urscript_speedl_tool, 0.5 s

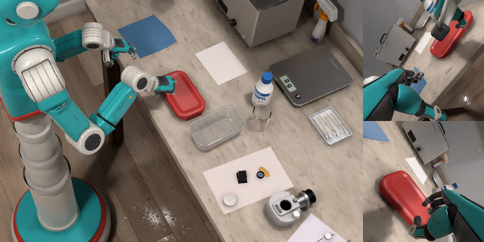R 35 1456 1014, 17 99 3, 87 -16 47, 11, tips 11 15 71, 11 44 72, 4 29 48, -7 27 43, -14 26 39. L -98 1429 1103, 0 100 0, -88 0 -47, 63, tips 10 8 81, 14 -69 82, 3 -70 83, -8 -70 80, -19 -69 68. Camera 1516, 5 85 53, 100 -5 0

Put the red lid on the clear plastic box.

speedl(in_tool([0.007, 0.000, 0.032, -0.01, -0.01, 0.00]), a=5) # right
rq_move(198) # right
set_thumb([0.000, 0.000, 0.000]) # right
set_index([0.000, 0.000, 0.000]) # right
set_middle([0.000, 0.000, 0.000]) # right
set_ring([-0.002, 0.000, -0.001]) # right
set_little([0.000, 0.000, 0.000]) # right
speedl(in_tool([0.000, 0.000, 0.000, 0.00, 0.00, 0.00]), a=5) # left
rq_move(0) # left
set_thumb([0.000, 0.000, 0.000]) # left
set_index([0.000, 0.000, 0.000]) # left
set_middle([0.000, 0.000, 0.000]) # left
set_ring([0.000, 0.000, 0.000]) # left
set_little([0.000, 0.000, 0.000]) # left
